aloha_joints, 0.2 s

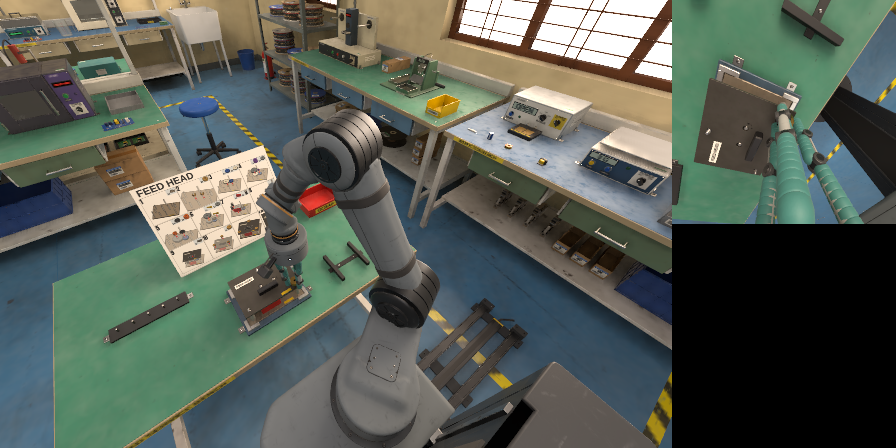R joints 59 -79 22 125 -10 38 33, 419 -30 83, 0 0 -100, -37 -93 0, 25. Torso joints 727. Base. Camera 5 122 762, 56 -40 -72, -58 -81 0
[1.025, -1.386, 0.392, 2.184, -0.170, 0.659, 0.570, 0.19, 0.727, 0.000, 0.000, 0.000]

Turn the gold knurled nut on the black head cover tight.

[1.015, -1.374, 0.388, 2.191, -0.166, 0.656, 1.089, 0.12, 0.727, 0.000, 0.000, 0.000]
